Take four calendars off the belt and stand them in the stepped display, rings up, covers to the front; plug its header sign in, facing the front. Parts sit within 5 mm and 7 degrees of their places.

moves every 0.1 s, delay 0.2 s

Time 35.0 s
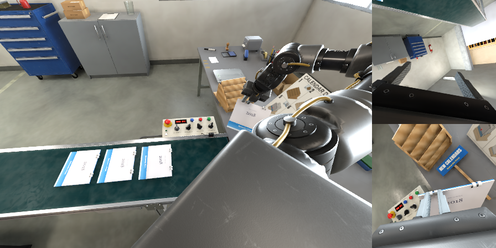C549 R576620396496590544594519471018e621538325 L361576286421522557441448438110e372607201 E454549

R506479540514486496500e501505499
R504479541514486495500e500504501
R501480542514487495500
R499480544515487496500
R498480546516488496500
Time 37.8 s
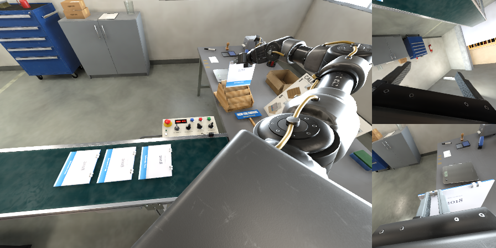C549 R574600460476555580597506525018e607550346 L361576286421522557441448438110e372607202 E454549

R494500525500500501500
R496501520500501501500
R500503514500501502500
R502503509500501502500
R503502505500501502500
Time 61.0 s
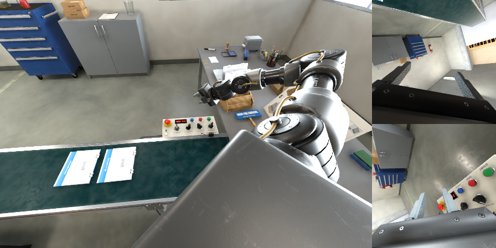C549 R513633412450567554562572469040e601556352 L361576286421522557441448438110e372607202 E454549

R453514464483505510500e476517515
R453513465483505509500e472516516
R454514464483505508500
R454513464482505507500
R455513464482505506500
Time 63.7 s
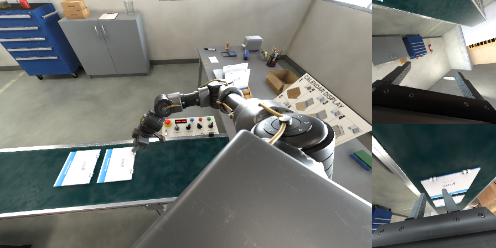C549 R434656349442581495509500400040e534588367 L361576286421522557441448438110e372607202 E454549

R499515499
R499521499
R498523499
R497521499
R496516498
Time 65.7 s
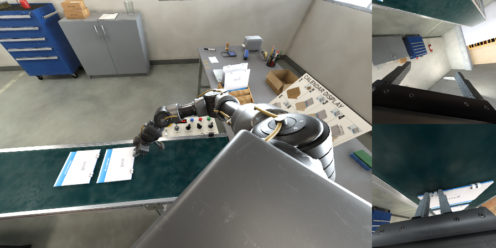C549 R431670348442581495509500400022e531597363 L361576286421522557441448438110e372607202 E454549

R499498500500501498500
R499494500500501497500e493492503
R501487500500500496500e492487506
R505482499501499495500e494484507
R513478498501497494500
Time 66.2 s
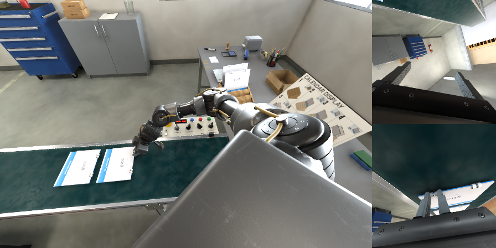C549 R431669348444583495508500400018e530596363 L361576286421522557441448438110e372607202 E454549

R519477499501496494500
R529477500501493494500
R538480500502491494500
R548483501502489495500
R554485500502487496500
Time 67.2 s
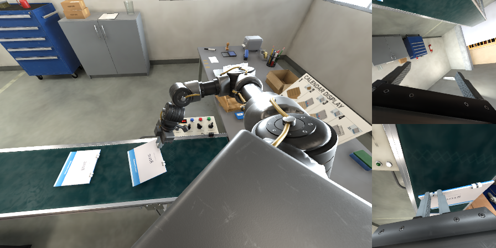C549 R468651349461591490538506408018e551577370 L361576286421522557441448438110e372607202 E454549

R558487510506485498500
R558486511506485498500
R556485512507486497500
R555485514507486497500
R556485516508485497500
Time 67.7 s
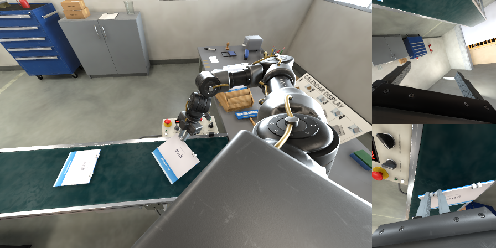C549 R494645354467594489558512420018e576565366 L361576286421522557441448438110e372607202 E454549

R553485518509485498500
R551485520510485498500
R550485521511485497500
R551485525512485497500
R550484528512486497500
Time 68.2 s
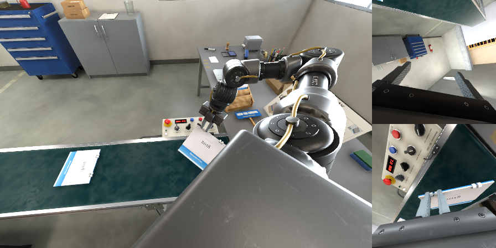C549 R524637363474596497579520442018e598555354 L361576286421522557441448438110e372607202 E454549

R548484531512486497500
R545484532513486496500
R543485533514486496500e520490475
R541484535515486496500
R538484537515487496500
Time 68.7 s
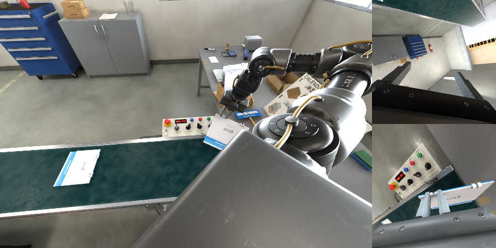C549 R548629377478597512592524469018e613546340 L361576286421522557441448438110e372607202 E454549

R535484537515488495500
R533485538515488495500
R530484538515488495500
R529483540516489494500e506500490
R527482542517489494500
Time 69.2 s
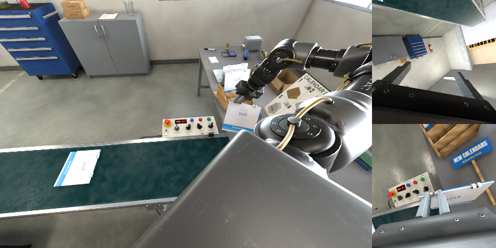C549 R566621396481593532598521497018e620542330 L361576286421522557441448438110e372607202 E454549

R524482542516490494500
R521484539515491494500
R516486535514492494500
R512489529512493495500
R508491524509495496500
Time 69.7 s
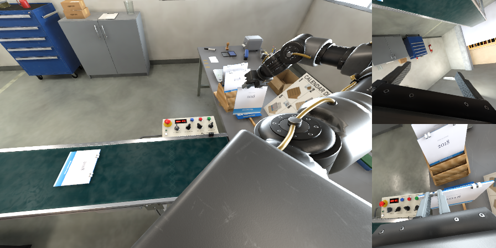C549 R579613416483583553598508519018e621541326 L361576286421522557441448438110e372607202 E454549

R505494517506497497500
R503495512504498498500
hold
hold
hold
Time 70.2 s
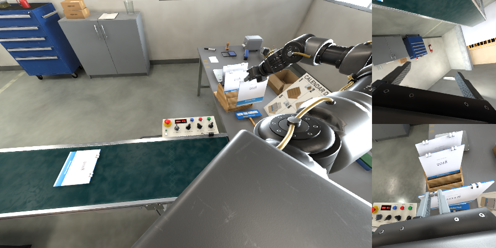C549 R583609426483577561596500527018e621541328 L361576286421522557441448438110e372607202 E454549

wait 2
R500500501
R499501503500500501500
R498503506500501503500
R497503511499501504500
R496503518499501504500
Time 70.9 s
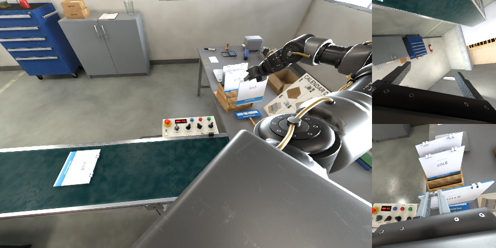C549 R583609427482577561596501526018e620542328 L361576286421522557441448438110e372607202 E454549

R494501524499501503500
R492500529
R490499531
R490499532
R490500533
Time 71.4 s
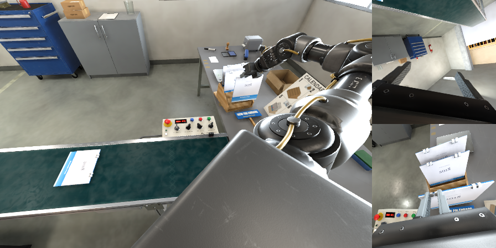C549 R580610438479577560597507525018e615545336 L361576286421522557441448438110e372607202 E454549

R491500532
R492500530
R494500525
R496501519500501501500
R500503514500501502500
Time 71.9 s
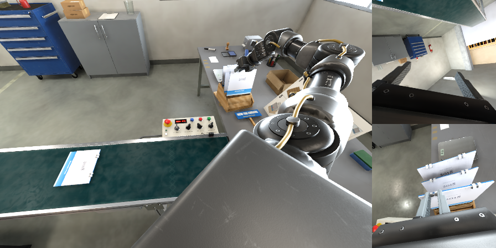C549 R576611454479577560597507525018e603551349 L361576286421522557441448438110e372607202 E454549

R503504510500501502500
R504503505500500502500
R503501503
R501500501500500501500
hold
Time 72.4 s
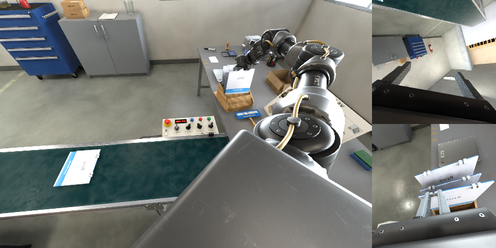C549 R576612459477577560597510524018e596554355 L361576286421522557441448438110e372607202 E454549

hold
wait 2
R501500500501500501500
R503500500
R506501501501500501500
R507502500501500501500
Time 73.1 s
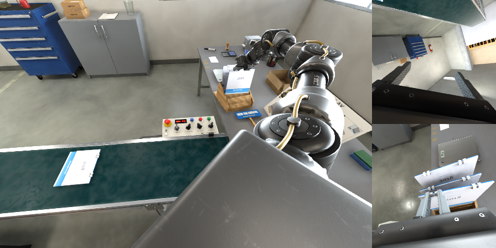C549 R576613459477577560596511524018e596554356 L361576286421522557441448438110e372607202 E454549

R506504500
R504505499502499500500
R500507498502499498500
R498509497502499495500
R496512496502499494500
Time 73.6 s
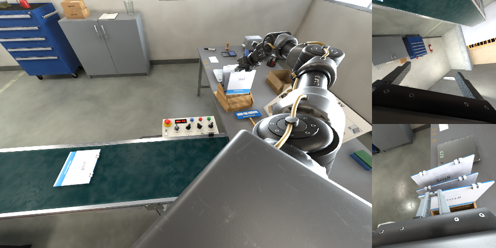C549 R579614460475575561596512524018e597554355 L361576286421522557441448438110e372607202 E454549

R495515495502498493500
R495515494502498494500
R496514494502499495500
R497512495
R499509496501500498500
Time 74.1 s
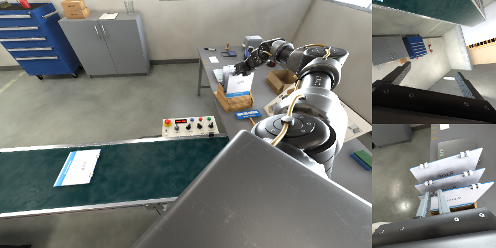C549 R576620457480575563596503527018e600554353 L361576286421522557441448438110e372607202 E454549

R499505497
R500503498500500499500
hold
R500501499
hold
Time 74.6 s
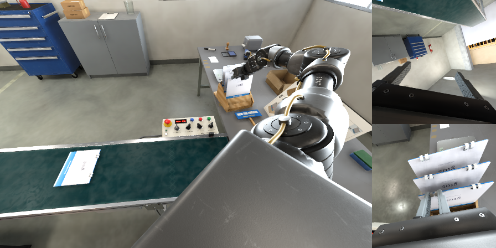C549 R575624456482575564596500527018e601554352 L361576286421522557441448438110e372607202 E454549

hold
hold
R500500500499500500522
hold
hold
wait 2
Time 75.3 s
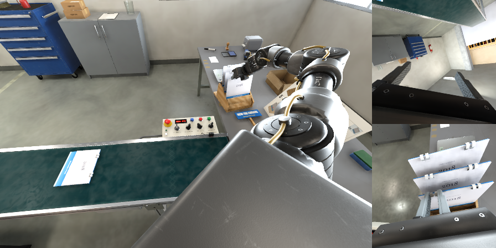C549 R575625456482575563596500527023e600554352 L361576286421522557441448438110e372607202 E454549

hold
R500499499
R501497497
R501494493500500501500
R499492489500501502500
R494492485499502503500
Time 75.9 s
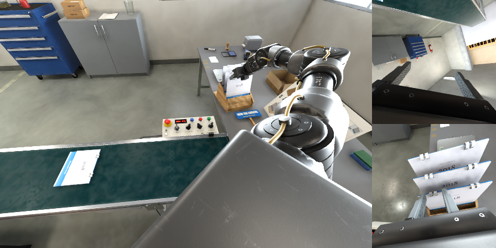C549 R576624455482575563596500527040e601554352 L361576286421522557441448438110e372607202 E454549

R488493480497502505500
R480495475496503508500
R472498472495505510500
R465502469493506512500
R458506467492506515500e506500495
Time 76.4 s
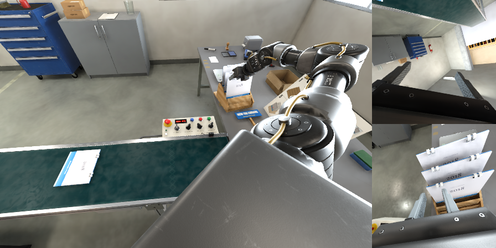C549 R571621447479576562597508524040e606550347 L361576286421522557441448438110e372607202 E454549

R455509467491507516500e504503498
R453510468490507516500
R452511468490506515500
R451512467489506514500
R450510467489506514500
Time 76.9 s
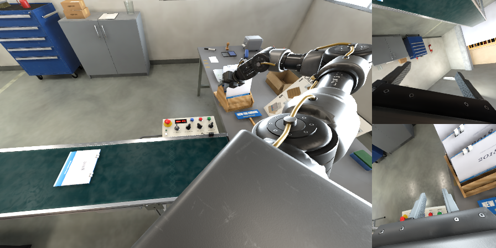C549 R553623433468577556594531511040e608549345 L361576286421522557441448438110e372607202 E454549

R450509467489506514500
R451509468489506513500
R449509469488506512500
R447510469488505512500
R448510469488505511500
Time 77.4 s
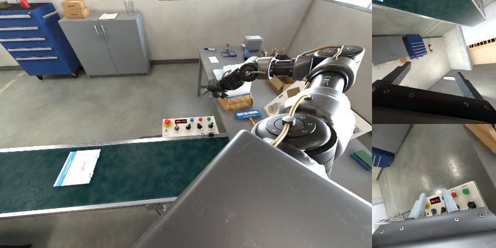C549 R528629417455576546584554493040e605552349 L361576286421522557441448438110e372607202 E454549

R449509469487505510500
R450508470487505510500
R451508470487505509500e475513516
R450509470487505509500e471512517
R450509471487506508500e470515516
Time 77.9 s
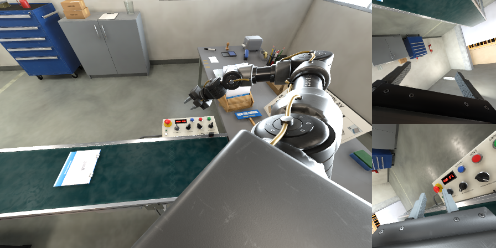C549 R502633402444575535571565473040e594559356 L361576286421522557441448438110e372607202 E454549

R450510471487506507500e466519515
R450510471486505506500e464519514
R451509473486505505500e462518513
R451509473486506505500e460519511
R450508472487506504500e458518510
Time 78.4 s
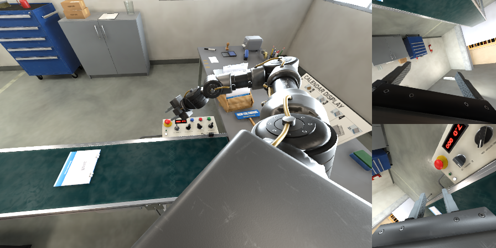C549 R477638387436573524557566451040e578567365 L361576286421522557441448438110e372607202 E454549

R450508472486506503500e455517508
R451509474486507502500e454516506
R450510474486507502500
R450512473486507501500
R450511474486508500500
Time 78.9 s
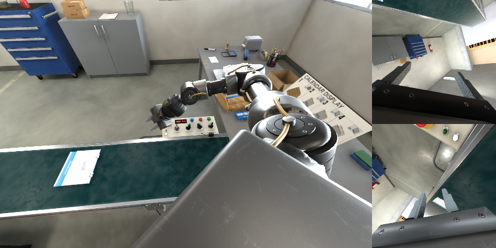C549 R449644372432573512545553429040e556576370 L361576286421522557441448438110e372607202 E454549

R450510475486509500500
R450509476487509499500
R450509475487509498500e444509489
R449508475486510497500
R450508477487511496500
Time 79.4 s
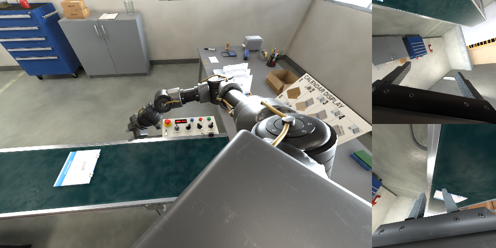C549 R423649360433574503533534412040e531585368 L361576286421522557441448438110e372607202 E454549

R451508478487511495500
R455508481489511495500
R462508485490510495500
R468507489492508496500
R476505493494506497500
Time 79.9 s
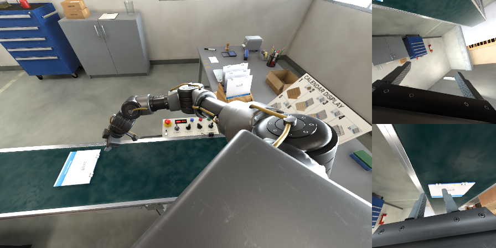C549 R401653350438578498520513403040e502588358 L361576286421522557441448438110e372607202 E454549

R483503495497504498500
R491501498498502499500
hold
R500500500500501500500
hold
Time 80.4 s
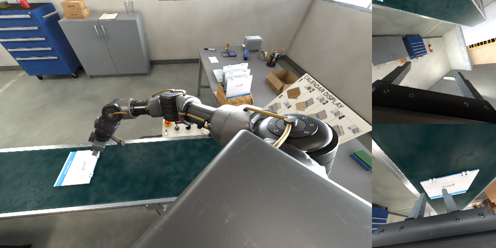C549 R387657345442581495509500400040e488588350 L361576286421522557441448438110e373607202 E454549

hold
hold
R500502500
R499506500
R498512500
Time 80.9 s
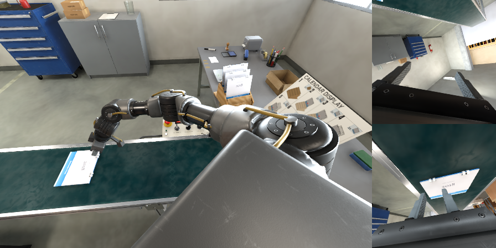C549 R387657345442581496508500400040e488588350 L361576286421522557441448438110e372607202 E454549

R498516499
R497520499
R497521500
R496519500500501500500
R496515499
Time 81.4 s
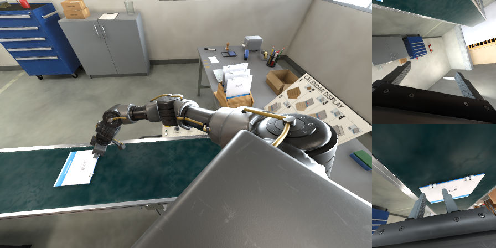C549 R386664345442581496508500400040e487591347 L361576286421522557441448438110e372607202 E454549

R496511499
R496507500
R497503500
R498502500
hold
